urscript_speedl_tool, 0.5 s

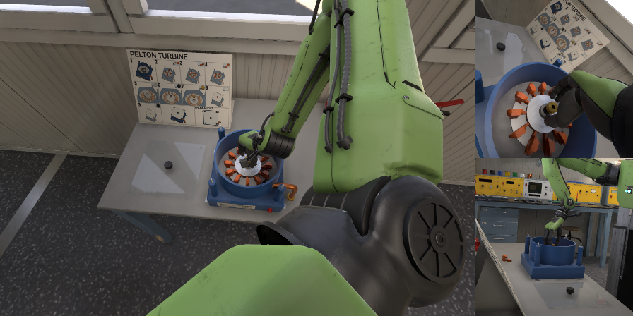R 36 570 364, 3 100 -3, -43 4 90, 40, tips 15 20 124, 23 74 125, 6 75 125, -10 40 66. Base. Head -37 57. Camera 707, 0 84 54, 100 0 0

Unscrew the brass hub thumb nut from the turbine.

speedl(in_tool([0.000, 0.000, 0.000, 0.00, 0.00, 0.00]), a=5)
rq_move(190)
set_thumb([0.000, 0.018, 0.001])
set_index([0.000, -0.014, 0.000])
set_middle([0.000, -0.013, -0.001])
set_ring([0.000, 0.000, 0.000])
set_base([0.000, 0.000, 0.000])
set_head([0.00, 0.00])
